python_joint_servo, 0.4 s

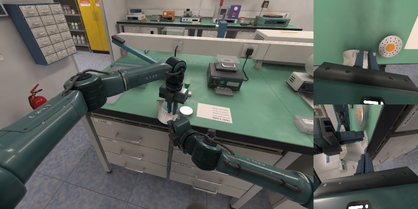R joints 55 26 -83 113 -1 -53 -33, 491 66 874, 75 55 -36, -19 -35 -92, 2. L joints 84 12 -85 57 -97 90 31, 582 76 863, 0 -1 -100, -24 -97 1, 13. Torso joints 326. Head 15 38. Camera 111 22 1266, 76 20 -61, 26 -97 0
right.servo_j([0.963, 0.447, -1.441, 1.973, -0.021, -0.933, -0.576])
right.gripper.move(0.002)
left.servo_j([1.468, 0.215, -1.478, 1.002, -1.688, 1.566, 0.536])
left.gripper.move(0.013)
torso.move(0.326)
head.move(0.261, 0.664)

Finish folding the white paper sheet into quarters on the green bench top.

right.servo_j([0.879, 0.453, -1.415, 1.967, -0.166, -0.885, -0.504])
right.gripper.move(0.000)
left.servo_j([1.477, 0.229, -1.475, 1.028, -1.683, 1.576, 0.548])
left.gripper.move(0.014)
